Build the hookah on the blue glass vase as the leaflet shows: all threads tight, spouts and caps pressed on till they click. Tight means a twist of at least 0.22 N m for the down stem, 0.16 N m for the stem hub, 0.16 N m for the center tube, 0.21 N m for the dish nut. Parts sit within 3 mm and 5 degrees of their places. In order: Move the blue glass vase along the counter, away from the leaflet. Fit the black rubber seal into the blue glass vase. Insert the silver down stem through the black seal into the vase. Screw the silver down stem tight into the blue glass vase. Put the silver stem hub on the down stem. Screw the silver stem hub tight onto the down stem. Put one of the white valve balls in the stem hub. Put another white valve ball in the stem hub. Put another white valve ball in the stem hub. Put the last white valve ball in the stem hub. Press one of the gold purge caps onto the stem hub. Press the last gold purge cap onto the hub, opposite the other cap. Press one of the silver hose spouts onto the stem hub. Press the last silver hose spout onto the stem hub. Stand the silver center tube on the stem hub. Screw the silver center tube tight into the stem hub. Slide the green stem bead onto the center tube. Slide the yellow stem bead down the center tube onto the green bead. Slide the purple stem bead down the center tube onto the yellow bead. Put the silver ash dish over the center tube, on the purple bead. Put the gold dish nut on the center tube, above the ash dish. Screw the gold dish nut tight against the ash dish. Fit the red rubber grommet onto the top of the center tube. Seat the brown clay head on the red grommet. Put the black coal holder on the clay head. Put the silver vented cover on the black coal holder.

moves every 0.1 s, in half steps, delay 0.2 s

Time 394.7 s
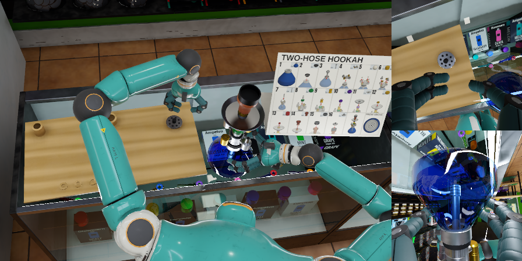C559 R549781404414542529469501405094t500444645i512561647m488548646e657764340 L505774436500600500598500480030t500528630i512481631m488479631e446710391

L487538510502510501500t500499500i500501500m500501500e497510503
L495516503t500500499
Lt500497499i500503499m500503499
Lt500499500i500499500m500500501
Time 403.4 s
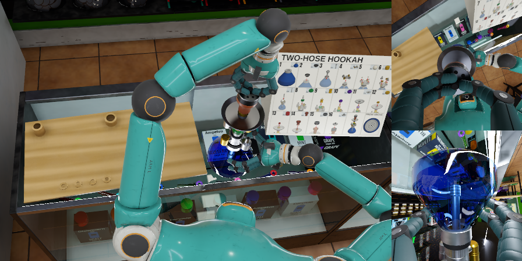C559 R549781404414542529469501405094t500443645i512561646m488549646e658764340 L547707406498600501594502466001t500511629i512492630m488492630e487676373

L500498500t500504500i500496500m500496500
L500496500t500508501i500490500m500492500
L500488500t500506500i500491500m500492500
L499480502i500494500m500494500
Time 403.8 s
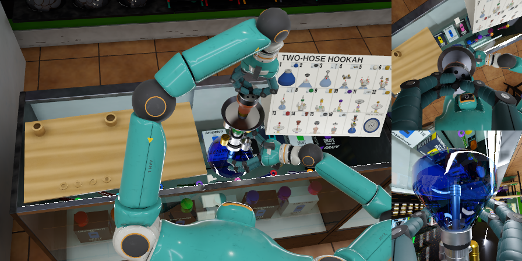C559 R549781404414542528469501405094t500443645i512561646m488549646e658764340 L547707406498600501594502466007t500514630i512490630m488489630e487676372

L499478502t500501499
L499480502
L500486500
hold
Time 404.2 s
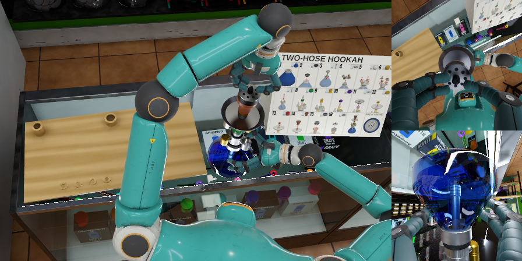C559 R549781404414542528469501405094t500444645i512561646m488549646e658764340 L547703406498600501594502465020t500520629i512482630m488482630e489675372

hold
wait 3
L499502504
hold
hold
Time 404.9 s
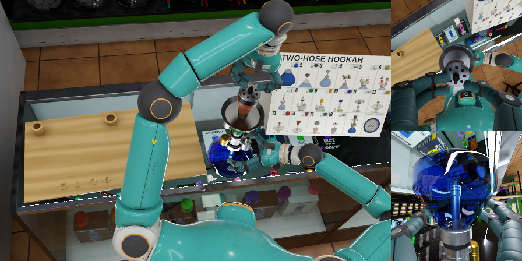C559 R549781404414542528469501405094t500443645i512561646m488549646e658764340 L547701406498600501594502465021t500520629i512482630m488481630e490675371

L499500502
hold
Rt500506501m500496500 L499496502
Rt500502500i500499500m500499500 L498482499
Rt500499500i500501500m500501500 L494470492
Rt500498500i500502500m500502500 L478474474
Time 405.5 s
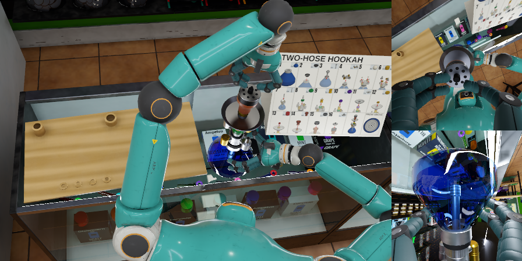C559 R549781404414542528469501405095t500443645i512561646m488549646e658764340 L547701406498600501594502466021t500520629i512482630m488481630e490675371

Rt500497500i500504500m500503500 L461484452
Rt500497500i500504500m500504500 L446490437e419472469
R500502497t500491500i500508501m500517500 L442494429e416476467
R522490489t500483500i500508501m500526499 L442494429500500500500
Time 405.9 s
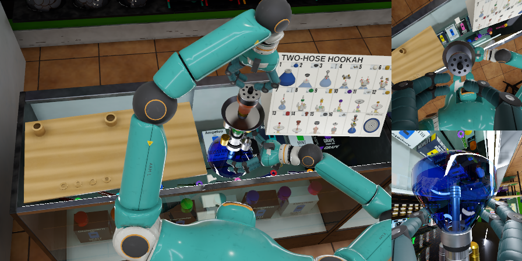C559 R549781404414542528469501405101t500440645i512564646m488551646e658764340 L542696400498600501594502466021t500520629i512482630m488481630e485672369

R547480484t500487500i500506500m500519500 L447498435
R566466480t500494501 L460494448
R574464476m500499501 L473498464
R579464474 L487500481
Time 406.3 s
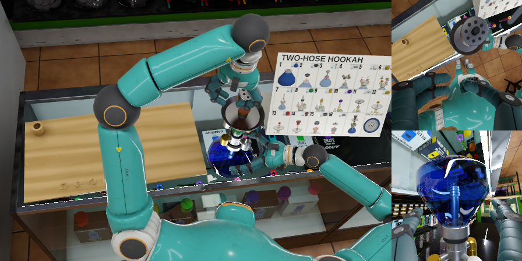C559 R554779402414542528469500405126t500425645i512574647m488575646e660763336 L530695385498600502594502465021t500520629i512482630m488481630e468669362

R576466477e530476439
R563470480
R548476486
R525490492
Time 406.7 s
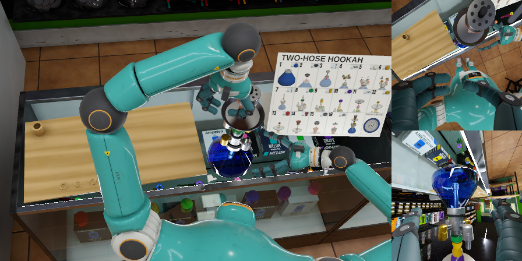C559 R571771396414542528469500405126t500425646i512574646m488574647e668758323 L526694380498600502594502466021t500520629i512482630m488481630e463668360

R507496498
hold
hold
hold
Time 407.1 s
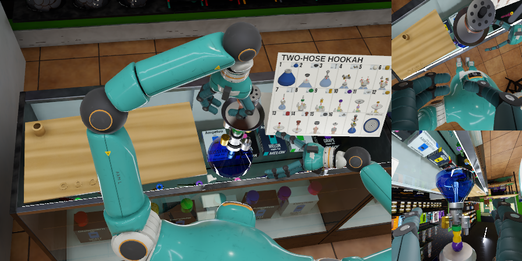C559 R577768394414542528469500405126t500425646i512574646m488574647e670756318 L526694380498600502594502465021t500520629i512482630m488481630e463668360

hold
hold
L500500500
hold
L501500498
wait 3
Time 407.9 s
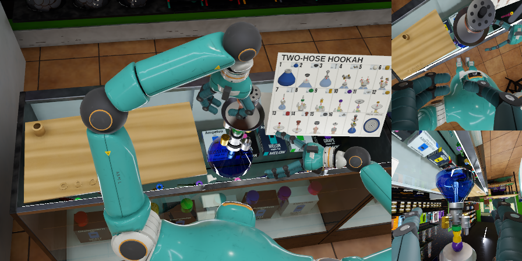C559 R577768394414542528469500405126t500425646i512574646m488574647e670756318 L526694380498600502594502466021t500520629i512482630m488481630e463668360

hold
hold
hold
hold
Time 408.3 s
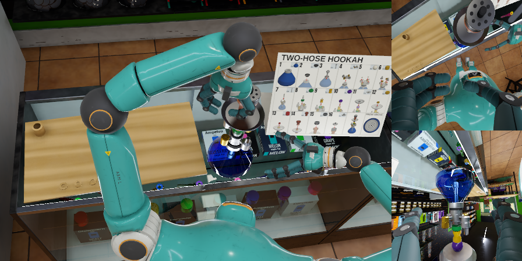C559 R577768394414542528469500405126t500425646i512574646m488574647e670756318 L526694380498600502594502465021t500520629i512482630m488481630e463668360

hold
hold
hold
hold
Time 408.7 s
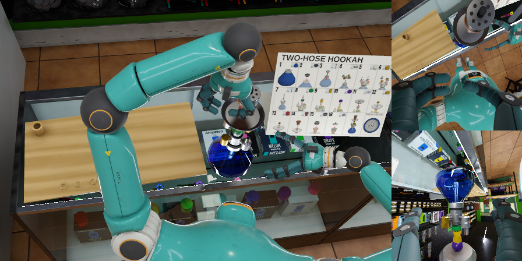C559 R577768394414542528469500405126t500425646i512574646m488574647e670756318 L526694380498600502594502465021t500520629i512482630m488481630e463668360

done
